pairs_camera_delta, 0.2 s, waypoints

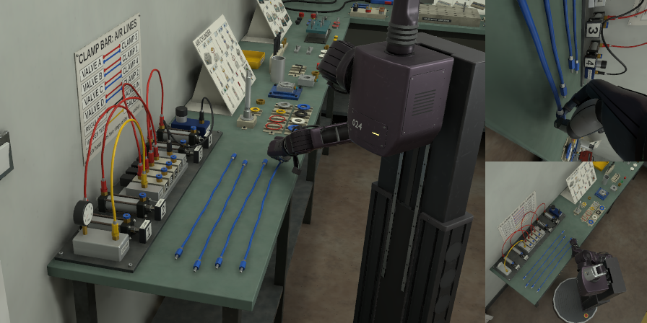R 124 -9 2035, 28 30 91, -92 -18 34, 1, tips 15 30 104, 14 50 106, 6 37 53, -8 35 48, -18 34 43. Base. Camera 924, 3 -89 -45

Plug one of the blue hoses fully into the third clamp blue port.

position x=+0 y=+0 z=+0 grip=-1 thumb thumb_x=-1 thumb_y=+16 thumb_z=-6 index index_x=+3 index_y=-22 index_z=-10 middle middle_x=+0 middle_y=+0 middle_z=-1 ring ring_x=+0 ring_y=+0 ring_z=+0 little little_x=+0 little_y=+0 little_z=+0 | base forward=+0 left=+0 turn_left=+0.0
